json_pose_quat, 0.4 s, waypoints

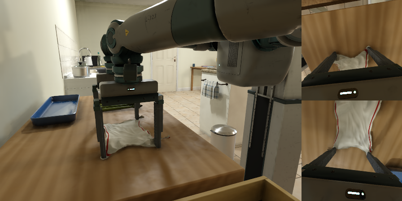R 595 108 13, 0 0 -100, 98 21 0, 128. L 547 329 13, 0 0 -100, 98 21 0, 128. Base. Camera 539 742 235, -10 -96 -24, -99 11 -2
{"right": {"position": [0.595, 0.108, 0.013], "rotation": [0.001, 0.629, 0.778, -0.002], "gripper": 0.128}, "left": {"position": [0.547, 0.329, 0.013], "rotation": [0.002, 0.627, 0.779, -0.002], "gripper": 0.128}, "base": [0.000, 0.000, 0.000]}

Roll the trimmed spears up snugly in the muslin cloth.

{"right": {"position": [0.595, 0.109, 0.021], "rotation": [0.000, 0.629, 0.778, -0.002]}, "left": {"position": [0.547, 0.331, 0.021], "rotation": [-0.001, 0.628, 0.779, -0.002]}}
